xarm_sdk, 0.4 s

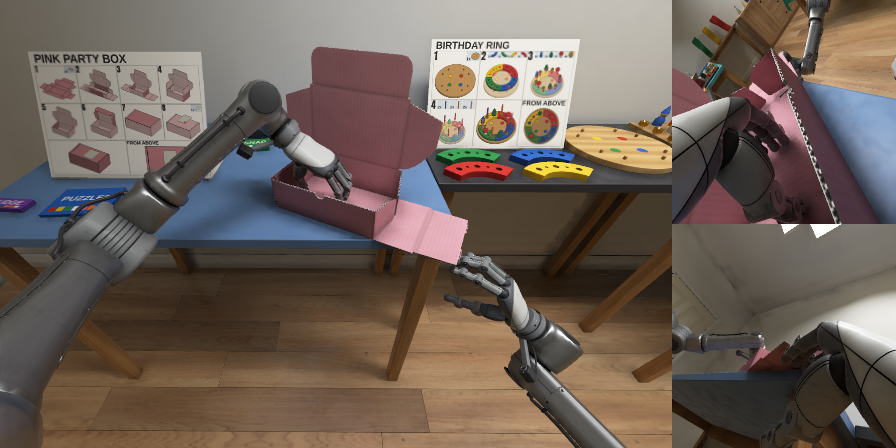R 492 -245 723, 47 88 -11, 5 10 99, 89, tips 10 1 135, 25 105 136, 6 108 135, -11 107 131. L 673 30 819, 17 -11 -98, 37 93 -4, 65, tips 12 -10 133, 24 -91 135, 6 -92 135, -11 -93 132. Base. Head 0 41. Camera 136 -1 1207, 75 0 -66, 0 -100 0
right.set_servo_cartesian([492.4, -244.8, 722.5, 96.3, 0.1, 152.1])
right.set_gripper_position(733)
right.move_thumb(10.3, 0.5, 134.5)
right.move_index(24.9, 104.6, 136.3)
right.move_middle(6.4, 107.7, 135.3)
right.move_ring(-11.2, 106.7, 130.9)
left.set_servo_cartesian([673.4, 30.1, 818.7, -177.9, 11.3, 158.8])
left.set_gripper_position(536)
left.move_thumb(11.9, -9.5, 133.3)
left.move_index(24.3, -90.5, 135.0)
left.move_middle(6.5, -91.6, 135.3)
left.move_ring(-11.2, -93.3, 131.5)
base.move(0.0, 0.0, 0.0)
head.move(-0.1, 41.3)

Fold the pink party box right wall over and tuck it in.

right.set_servo_cartesian([501.1, -230.1, 734.4, 96.9, -0.1, 152.1])
right.set_gripper_position(771)
right.move_thumb(10.0, -4.0, 133.2)
right.move_index(24.9, 107.3, 135.8)
right.move_middle(6.4, 106.2, 135.3)
right.move_ring(-11.3, 106.5, 130.9)
left.set_servo_cartesian([673.4, 30.0, 810.9, -177.3, 11.0, 159.0])
left.set_gripper_position(527)
left.move_thumb(11.9, -10.8, 133.5)
left.move_index(24.6, -91.5, 135.2)
left.move_middle(6.4, -91.2, 135.3)
left.move_ring(-11.2, -93.1, 131.5)
